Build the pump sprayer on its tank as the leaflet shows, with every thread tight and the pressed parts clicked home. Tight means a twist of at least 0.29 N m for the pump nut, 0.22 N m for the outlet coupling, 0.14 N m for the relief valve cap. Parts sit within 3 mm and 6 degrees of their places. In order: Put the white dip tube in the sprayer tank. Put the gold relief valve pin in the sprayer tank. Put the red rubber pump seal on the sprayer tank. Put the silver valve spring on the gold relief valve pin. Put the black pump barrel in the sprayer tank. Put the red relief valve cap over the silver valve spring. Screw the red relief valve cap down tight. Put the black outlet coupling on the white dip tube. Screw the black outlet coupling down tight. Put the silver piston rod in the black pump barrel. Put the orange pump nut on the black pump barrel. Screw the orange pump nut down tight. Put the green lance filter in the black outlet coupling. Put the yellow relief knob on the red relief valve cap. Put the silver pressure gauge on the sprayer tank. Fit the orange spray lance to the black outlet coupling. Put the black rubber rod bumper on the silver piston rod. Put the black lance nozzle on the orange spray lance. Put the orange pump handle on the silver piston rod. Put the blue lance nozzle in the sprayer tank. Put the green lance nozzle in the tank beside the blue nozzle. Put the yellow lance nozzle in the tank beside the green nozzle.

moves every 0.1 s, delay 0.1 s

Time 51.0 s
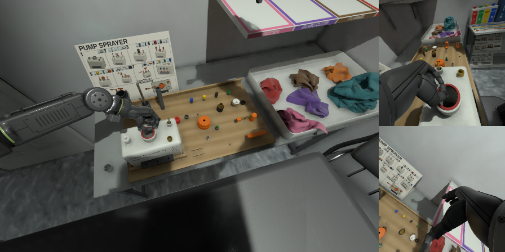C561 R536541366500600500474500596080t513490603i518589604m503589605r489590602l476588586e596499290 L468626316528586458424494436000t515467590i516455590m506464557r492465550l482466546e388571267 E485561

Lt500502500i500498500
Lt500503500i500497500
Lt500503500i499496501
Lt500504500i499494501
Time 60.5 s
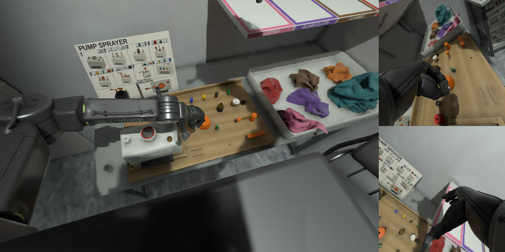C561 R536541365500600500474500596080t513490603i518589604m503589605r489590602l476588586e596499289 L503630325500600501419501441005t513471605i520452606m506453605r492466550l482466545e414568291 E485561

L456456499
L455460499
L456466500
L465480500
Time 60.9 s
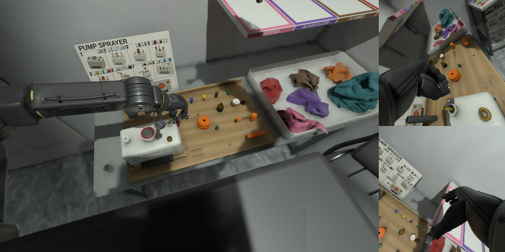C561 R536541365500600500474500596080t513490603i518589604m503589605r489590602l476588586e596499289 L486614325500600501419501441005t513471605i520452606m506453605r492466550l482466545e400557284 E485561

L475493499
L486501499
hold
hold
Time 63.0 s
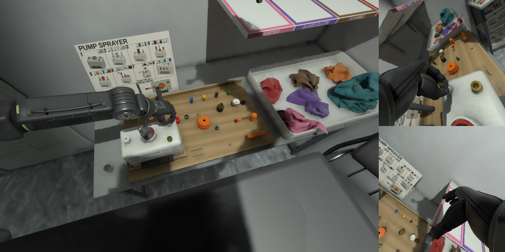C561 R536541365500600500474500596080t513490603i518589604m503589605r489590602l476588586e596499289 L481625324503600501419504441005t513470605i520453606m506453605r492466550l482466545e396562279 E485561

hold
Lt502493498
hold
hold
L501500498
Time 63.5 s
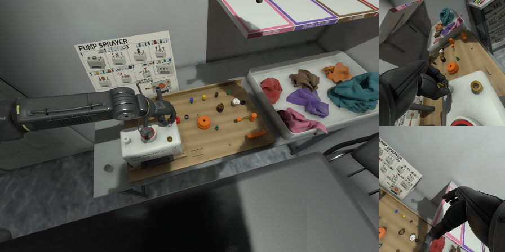C561 R536541365500600500474500596080t513490603i518589604m503589605r489590602l476588586e596499289 L482625324503600501419504441005t514471605i520452606m506453605r492466550l482466545e396563279 E485561

hold
hold
L500499498
hold
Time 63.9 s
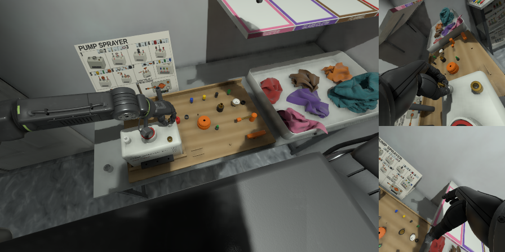C561 R536541365500600500474500596080t513490603i518589604m503589605r489590602l476588586e596499289 L482626324503600501419504441005t514471605i520452606m506454605r492466550l482466545e396563279 E485561

hold
Lt500493498m499503499
Lt500496499i500502499m500501499
Lt501500500i500499500m501500500
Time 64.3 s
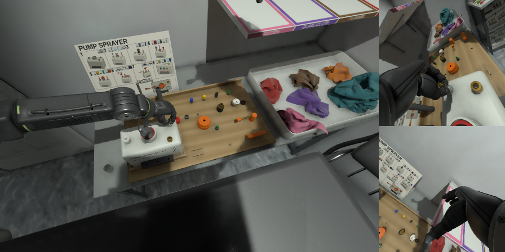C561 R536541365500600500474500596080t513490603i518589604m503589605r489590602l476588586e596499289 L482625324503600501419504441005t513471605i520452606m505453605r492466550l482466545e396563279 E485561

Lt500501500m501499500
Lt500502500i500498500m500498500
Lt500502500i500498500m500498500
Lt500503500i500497500m500497500
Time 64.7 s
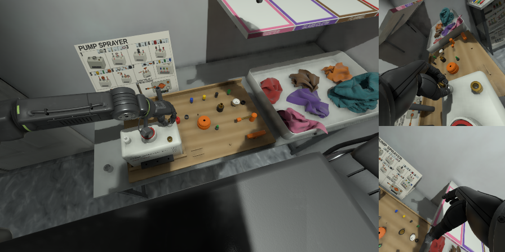C561 R536541365500600500474500596080t513490603i518589604m503589605r489590602l476588586e596499289 L482625324503600501419504441009t514473605i520451606m506452605r492466550l482466545e396563279 E485561

Lt500506500i500493500m500492500r500500502l500500501
Lt499504500r500501502
Lm499495500r500502503
Li500499500r500501503l500500501
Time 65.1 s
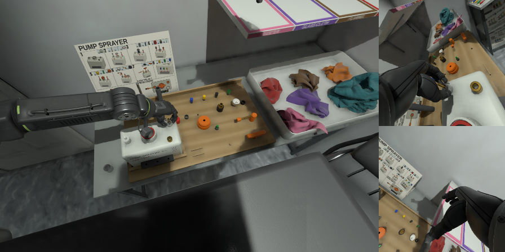C561 R536541365500600500474500596080t513490603i518589604m503589605r489590602l476588586e596499289 L482625324503600501419503441021t513477605i520444606m506444605r492467552l482466546e396563279 E485561

Lr500500502l500500501
Ll500500501
L499494499r500499502l500501503
L498484499500501500500
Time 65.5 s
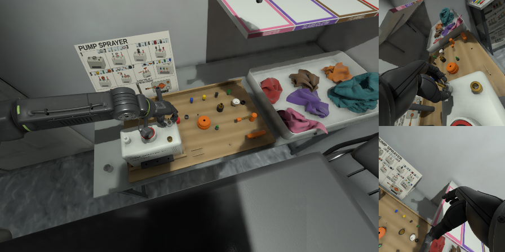C561 R536541365500600500474500596080t513490603i518589604m503589605r489590602l476588586e596499289 L482624324503600501419503442021t513478605i520444606m505444605r492466555l482467548e396562279 E485561

L489476506500502500500
L474474516500503500500
L459477526500504501500l501500501
L450483532500504501500
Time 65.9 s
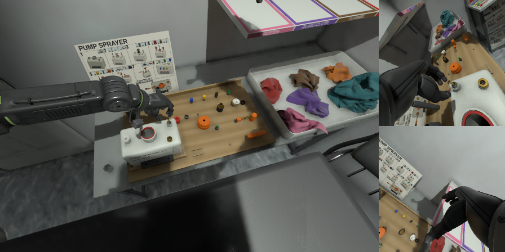C561 R536541365500600500474500596080t513490603i518589604m503589605r489590602l476588586e596499289 L474617329503600501417503444021t513478605i520444606m505444605r492466556l482467550e392556277 E485561

L445489534500505501500
L442494535500505501500
L441498535500505501500
L441500536500505501500
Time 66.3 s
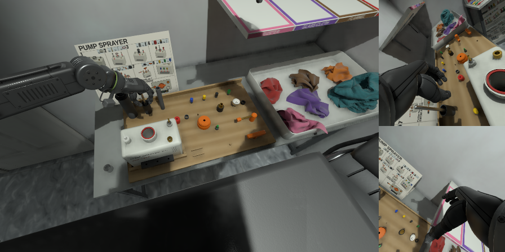C561 R536541365500600500474500596080t513490603i518589604m503589605r489590602l476588586e596499289 L452614343502600500414502450021t513478605i520444606m505444605r492466556l483467550e389556273 E485561

L442504537500505501500
L444508536500505502500e512512512
L452513531500505502500e516511516
L464516522
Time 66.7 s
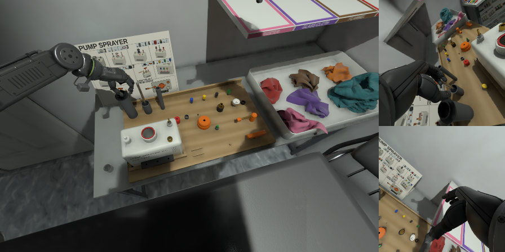C561 R536541365500600500474500596080t513490603i518589604m503589605r489590602l476588586e596499289 L435617354501600500411501454021t513478605i520444606m505444605r492466556l483467550e392560276 E485561

L478515513500502501500
L490510505
L497504500501501501500
hold
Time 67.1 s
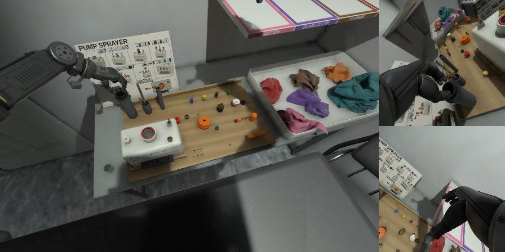C561 R536541365500600500474500596080t513490603i518589604m503589605r489590602l476588586e596499289 L429621358501600499410500456021t513478605i520444606m505444605r492466556l483467550e395563278 E485561

hold
hold
L500505501500500501500t500505500i500495500m500495500
L499510501t500510500i500490500m500490500
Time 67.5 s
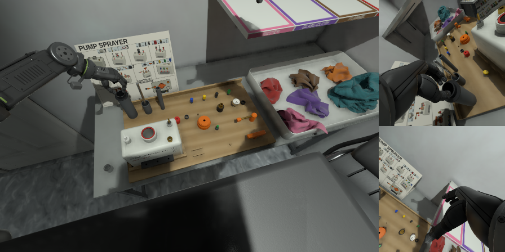C561 R536541365500600500474500596080t513490603i518589604m503589605r489590602l476588586e596499289 L429621358500600500410500457023t513478605i520443606m505443605r492466556l483467550e395563278 E485561

L499514501500500501500t500513500i500487500m500487500
L500513500
hold
hold
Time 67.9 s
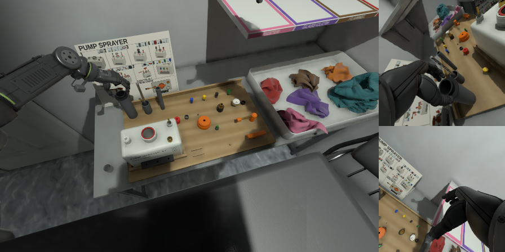C561 R536541365500600500474500596080t513490603i518589604m503589605r489590602l476588586e596499289 L429626358499600500410499457047t513490605i520431606m505430605r492466556l483467550e397565279 E485561

L500500498
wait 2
Lt500496500i500502500m500503500
Lt500494500i500504500m500505500
Li500504500m500505500
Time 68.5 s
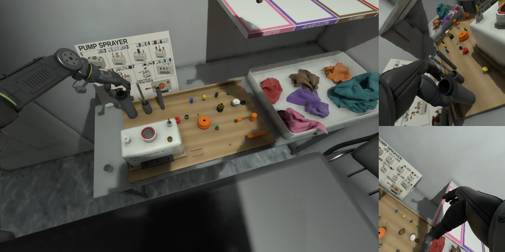C561 R536541365500600500474500596080t513490603i518589604m503589605r489590602l476588586e596499289 L429626358499600500410499457044t513488605i520432606m505432605r492466556l483467550e396565279 E485561

Lt500495500i500505500m500505500
Lt500496500i500506500m501500500
L500499499t500501500i500506500
Lt500499499i500502499m500501499
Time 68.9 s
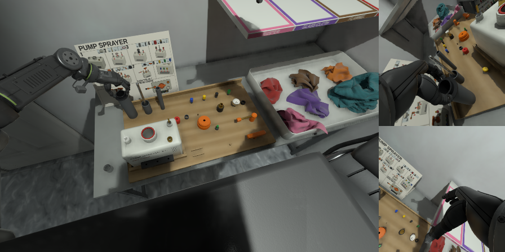C561 R536541365500600500474500596080t513490603i518589604m503589605r489590602l476588586e596499289 L429626358499600500410499457039t513486605i521436606m506434606r492466556l483467550e396565279 E485561

L500498499t501491498i499505499m499505499r500500499l500500499
L500497499t501482496i499508498m499509498r500500497l500500498
L500492498t502477495i498511498m500510498
L500485498t501484496i499509498m500507498l500500498
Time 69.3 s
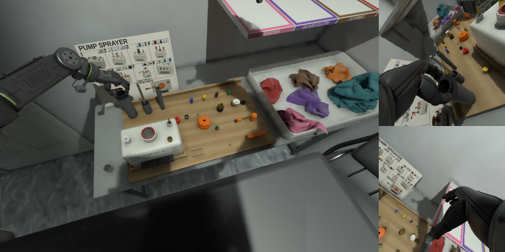C561 R536541365500600500474500596080t513490603i518589604m503589605r489590602l476588586e596499289 L429625358499600500410499457032t513483604i520438605m505437605r492466554l482467549e396565279 E485561

L500474499t501487498r500500498l500500498
L500465499r500500498e497483502
L499458499r500500498l501500498e496478501
L500454499t501486497i499508499m500506499r500500498e497478501
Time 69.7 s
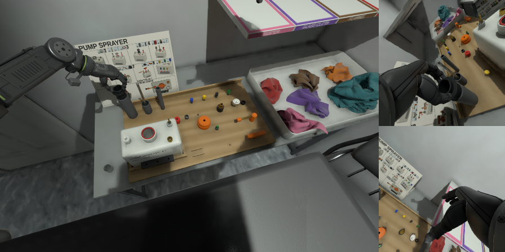C561 R536541365500600500474500596080t513490603i518589604m503589605r489590602l476588586e596499289 L429613358499600500410499457032t513483604i520439605m505438604r492466551l483467546e394559278 E485561

L500452499e498479501
L501452499r499500498l500500498e499478500
L500453499e500478502
L500456500t501485497r500500498e502481502
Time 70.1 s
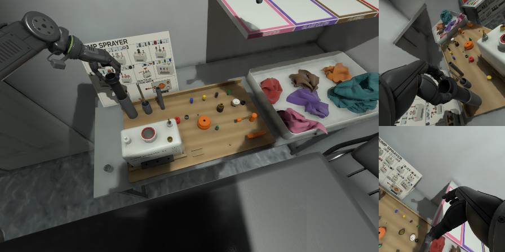C561 R536542365500600500474500596080t513490603i518589604m503589605r489590602l476588586e596499289 L429596359499600500410499456032t513483604i520439605m505438605r492466549l482467544e393551278 E485561

L500461499t501483496i499509498m500507498r500499498l500499499e503483503
L500469498t501481495i499510497m500509497
L500481497t502480494i499511497
L500490498t502480495r500499499l500499499
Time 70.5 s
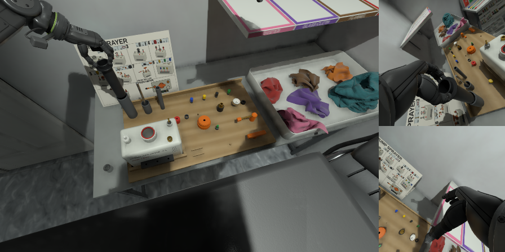C561 R536541365500600500474500596080t513490603i518589604m503589605r489590602l476588586e596499289 L429586359499600500410499457031t512483604i520439605m505438605r492465548l482466543e393546278 E485561

L500497498
Lt501486497i498507499m500506499
Lr499499500
L501498497t502486497
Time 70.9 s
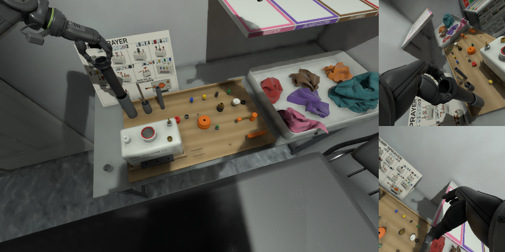C561 R536541365500600500474500596080t513490603i518589604m503589605r489590602l476588586e596499289 L429585358499600500410499457032t512483604i520439605m505437605r492465547l482465543e393545278 E485561

L504492492
L509485486
L518482476
L525483468t501485497i499509498m500507498
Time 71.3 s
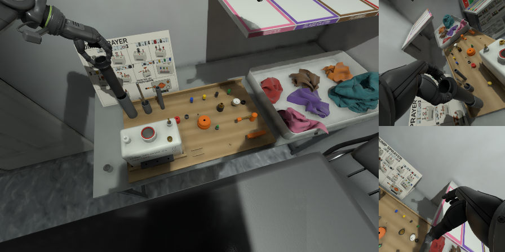C561 R536541365500600500474500596080t513490603i518589604m503589605r489590602l476588586e596499289 L432582355499600500410499457032t513483604i520438605m505438605r491464547l482465543e391543275 E485561

L529486461t501483496i499510498m500508497e485491480
L531488458t501481495i499511497m499509497e486491480
L531490456t501480494e487491480
L531492456t501480495e489493482
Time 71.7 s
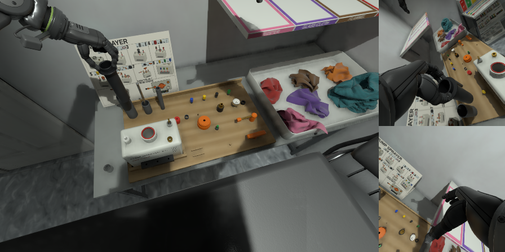C561 R536541365500600500474500596080t513490603i518589604m503589605r489590602l476588586e596499289 L442578341499600501410499456031t513483604i520439605m505438605r491464547l482465543e386541268 E485561

L531494457500501499500e491494484
L531497458
L531499458
L530501458
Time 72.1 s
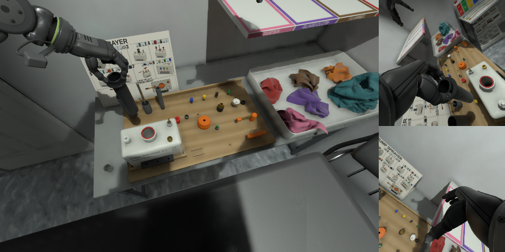C561 R536541365500600500474500596080t513490603i518589604m503589605r489590602l476588586e596499289 L453577327499600501410500457031t513483604i520439605m504438605r491464547l482465543e383539262 E485561

L530505458500500500500
L528509461e499495496
L522513470
L515515480
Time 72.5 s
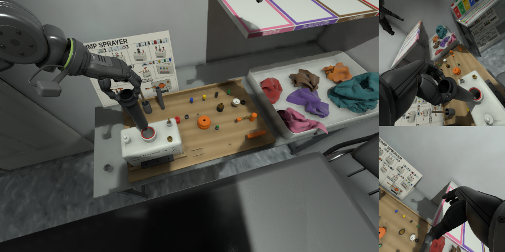C561 R536541365500600500474500596080t513490603i518589604m503589605r489590602l476588586e596499289 L463580313499600502410500457031t513483604i520439605m504438605r491464547l482465543e382537260 E485561

L508512490
Lt500483496i499509499m501507498
Lt500486497i499507499m501506499
hold
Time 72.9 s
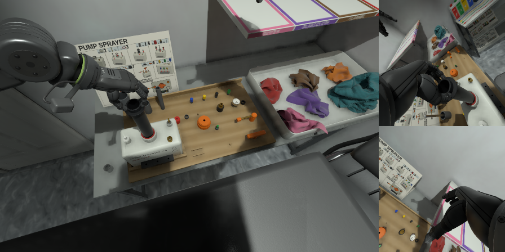C561 R536541365500600500474500596080t513490603i518589604m503589605r489590602l476588586e596499289 L464583312499600501410500457032t512483604i520439605m505438605r491464547l482465543e382538260 E485561

L500499498m500506498
hold
L499500499500500499500
L498501499500500498500
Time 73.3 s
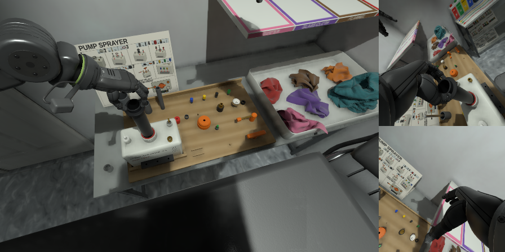C561 R536541365500600500474500596080t513490603i518589604m503589605r489590602l476588586e596499289 L464583312499600501410500457032t512483604i520439605m505438605r491464547l482465543e382538260 E485561

L498503499
L499505499
L500508499
L501509499
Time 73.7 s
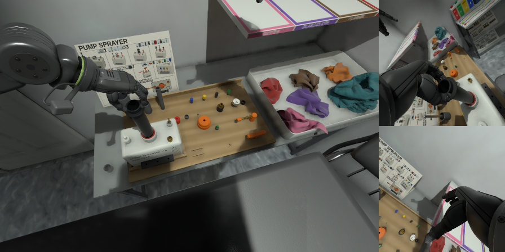C561 R536541365500600500474500596080t513490603i518589604m503589605r489590602l476588586e596499289 L464585312501600501410501457032t512483604i520439605m505438605r491464547l482465543e381540260 E485561

L501507499
hold
hold
hold
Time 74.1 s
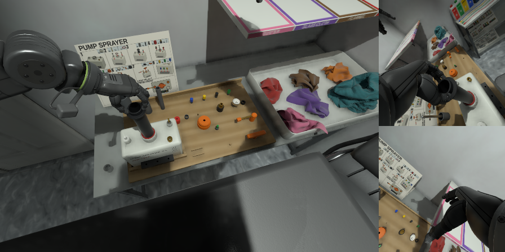C561 R536541365500600500474500596080t513490603i518589604m503589605r489590602l476588586e596499289 L464587312501600501410501457032t512483604i520439605m505438605r491464547l482465543e381541260 E485561

L499507499
L499515499499500500500
L499523500
L499527500
L499531500
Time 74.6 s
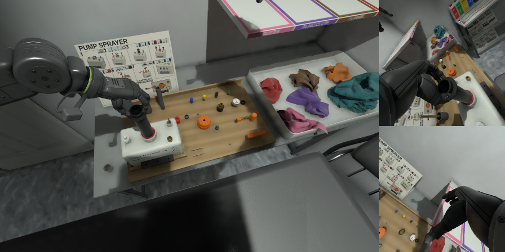C561 R536541365500600500474500596080t513490603i518589604m503589605r489590602l476588586e596499289 L464592312501600500410501457032t512483604i520439605m505438605r491464547l482465543e381544261 E485561

L499534499t502485497i499508498m500507498
L500537499t502483496i499509498m500508498e501515504
L500538498t503481495i499510498m499509498e502513504
L500537498t502480495
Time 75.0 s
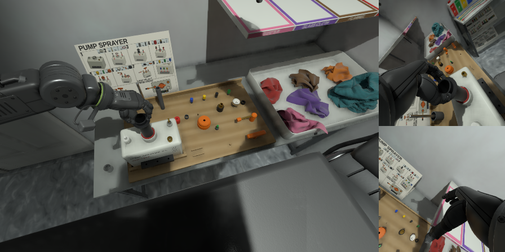C561 R536541365500600500474500596080t513490603i518589604m503589605r489590602l476588586e596499289 L464605312501600500410501457032t512483604i520439605m505438605r491464547l482465543e382549262 E485561

L500535498i499510498
L500528498m500509497
L500522498
L500517498
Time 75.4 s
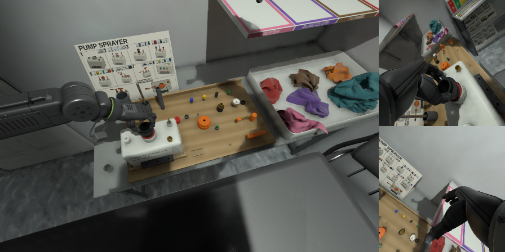C561 R536541365500600500474500596080t513490603i518589604m503589605r489590602l476588586e596499289 L464617312501600500410501457031t513483604i520439605m504438605r491464547l482465543e382554263 E485561

L500513499t501486497i499507498m500506498
L500508499
hold
hold
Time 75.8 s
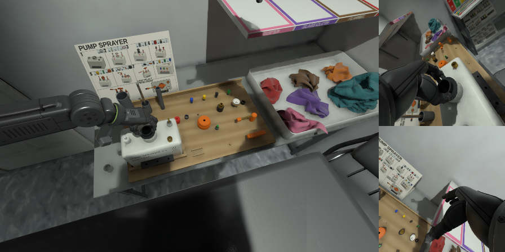C561 R536541365500600500474500596080t513490603i518589604m503589605r489590602l476588586e596499289 L464621312501600500410501457032t513483604i520439605m505438605r491464547l482465543e383556263 E485561

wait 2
R503500499
R512501499
R524502499500501499500e510504493
R538505498499501498500e516507487
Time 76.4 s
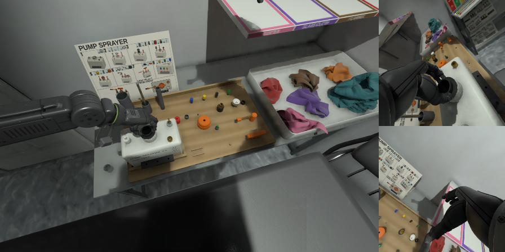C561 R538542366500600500474500596080t513490603i518589604m503589605r489590602l476588586e599500288 L464621312501600500410501457032t513483604i520439605m504438605r491464547l482465543e383556263 E485561

R550510496e522511483
R560516493498500499500e528518479
R565525490496498500500e532525477
R565535486495496501500e534533477 Lt500486497
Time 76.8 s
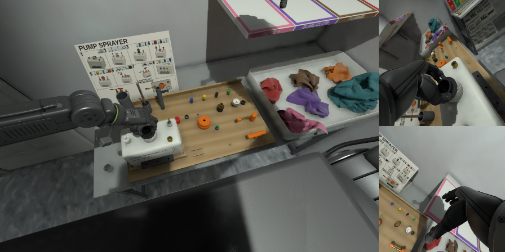C561 R556546365501600498474502597080t513490603i518589604m503589605r489590602l476588586e608506281 L464621312501600500410501457032t513483604i520439605m504438605r491464547l482465543e383556263 E485561

R559546482493492502500e534541479
R547557478492488504500e532548483
R530568476492482505500e528555489 L500500499
R509575475493476507500e523561496
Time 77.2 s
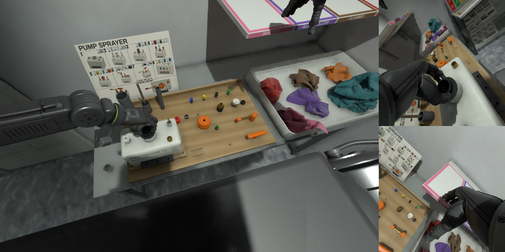C561 R576566358497599489461509592080t513490603i518589604m503590605r489590602l476588586e620523274 L463621312501600500410501457032t512483604i520439605m504438605r491464547l482465543e382556263 E485561

R486578475494470509500e516564505
R462576475495464510500e508566517
R441570475498458510500
R425561473501453510500e490563537
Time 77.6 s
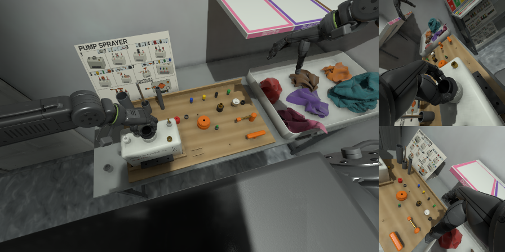C561 R567593349492598481427507568080t513490603i518589604m503590605r489590602l476588586e623545278 L463621312501600500410501457032t512483604i520439605m504438605r491464547l482465543e382556264 E485561

R416551471504451510500e481552544
R414539468506449509500e474539548
R417530465509449507500e469526550
R425523463510450506500e465515550
